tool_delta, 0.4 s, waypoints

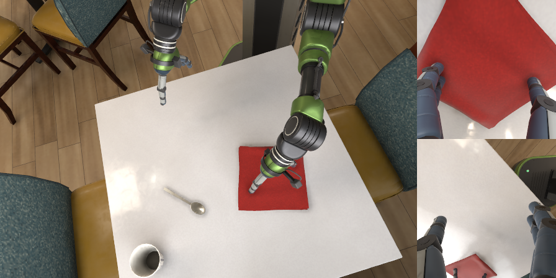R -182 745 512, 1 100 2, 46 -2 89, 126, tips 0 -75 146, 12 74 147, -12 74 147. L 103 863 237, 1 100 0, -82 0 -57, 126, tips 0 76 145, 12 -74 147, -12 -75 146. Camera 879, -9 92 39, 99 10 0

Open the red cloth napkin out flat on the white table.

R469497523499500501500t500500500i500500500m500500500 L439499503500499539500t500498501i500502501m500502501
